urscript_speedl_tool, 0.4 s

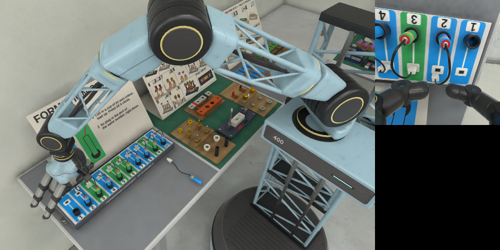R -384 836 548, -11 99 4, -60 -4 -80, 23, tips 0 -24 158, 30 125 157, 0 22 160, -30 125 157. Base. Camera 915, 0 70 71, 100 -1 0

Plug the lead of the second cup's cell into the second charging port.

speedl(in_tool([0.001, -0.001, 0.008, -0.01, -0.01, 0.00]), a=5)
rq_move(217)
set_thumb([0.000, 0.000, 0.000])
set_index([0.000, 0.000, 0.000])
set_middle([0.000, 0.000, 0.000])
set_ring([0.000, 0.000, 0.000])
set_base([0.000, 0.000, 0.000])
